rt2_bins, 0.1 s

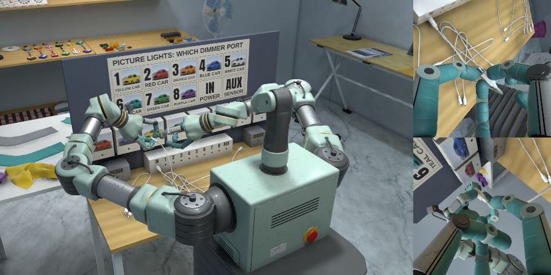R 538 47 251, 64 62 -45, -77 52 -38, 33, tips 0 29 102, 20 11 146, -20 11 146. L 582 80 222, 0 -71 -70, 0 -70 71, 12, tips 0 16 132, 12 -6 132, -11 -6 131. Base. Camera -627 583 924, 76 -45 -47, -51 -86 0

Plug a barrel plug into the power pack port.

0 133 132 125 128 128 128 195 128 128 128 128 128 128 128 128 128 128 128 128 128 128 128 255 128 128 128 128 128 128 128 128 128 128 128 128
